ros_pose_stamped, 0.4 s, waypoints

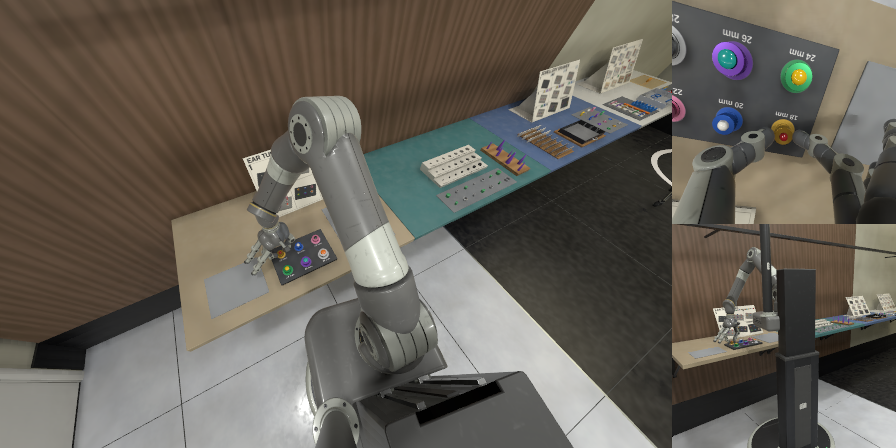R 496 238 47, -2 4 -100, -37 93 4, 23, tips 0 -25 176, 30 124 157, 0 22 178, -30 125 157. Base. Camera 9 137 871, 55 -16 -82, -28 -96 0
pose: {position: {x: 0.4961, y: 0.2384, z: 0.0470}, orientation: {x: 0.187, y: -0.982, z: -0.019, w: 0.005}}
gripper: {position: 0.0233}
thumb: {thumb_x: 0.0000, thumb_y: -0.0249, thumb_z: 0.1759}
index: {index_x: 0.0303, index_y: 0.1243, index_z: 0.1571}
middle: {middle_x: 0.0000, middle_y: 0.0217, middle_z: 0.1782}
ring: {ring_x: -0.0303, ring_y: 0.1249, ring_z: 0.1568}
base: {forward: 0.0000, left: 0.0000, turn_left: 0.000}

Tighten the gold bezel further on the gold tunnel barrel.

pose: {position: {x: 0.4961, y: 0.2387, z: 0.0468}, orientation: {x: 0.187, y: -0.982, z: -0.018, w: 0.006}}
gripper: {position: 0.0000}
thumb: {thumb_x: 0.0000, thumb_y: -0.0024, thumb_z: 0.1667}
index: {index_x: 0.0303, index_y: 0.1141, index_z: 0.1656}
middle: {middle_x: 0.0000, middle_y: -0.0100, middle_z: 0.1625}
ring: {ring_x: -0.0303, ring_y: 0.1155, ring_z: 0.1652}
base: {forward: 0.0000, left: 0.0001, turn_left: 0.001}
